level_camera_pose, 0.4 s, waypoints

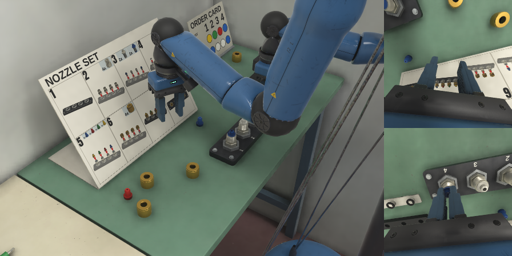R 222 740 1097, 0 100 0, -57 0 -82, 11. L -52 690 942, 0 100 0, -89 0 -46, 40. Base. Camera 812, 0 62 79, 100 -1 0
R556685524500600500443500418011 L487672485500600500411500454040 B500500500

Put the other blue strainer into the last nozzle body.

R555685524500600501443501418040 L487672485500600499412499453040
